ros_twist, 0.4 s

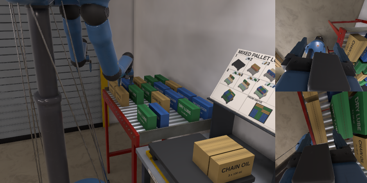R 432 259 161, 8 39 -92, 98 -19 0, 76. L 252 658 184, 0 0 -100, 94 -34 0, 94. Base. Camera -244 -1205 687, 44 83 -34, 88 -47 1

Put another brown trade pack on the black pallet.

right_twist: {linear: {x: -0.010, y: 0.110, z: -0.071}, angular: {x: 0.04, y: -0.01, z: 0.13}}
right_gripper: {position: 0.076}
left_twist: {linear: {x: 0.000, y: 0.000, z: 0.000}, angular: {x: 0.00, y: 0.00, z: 0.00}}
left_gripper: {position: 0.094}
cmd_vel: {linear: {x: 0.000, y: 0.000}, angular: {z: 0.000}}
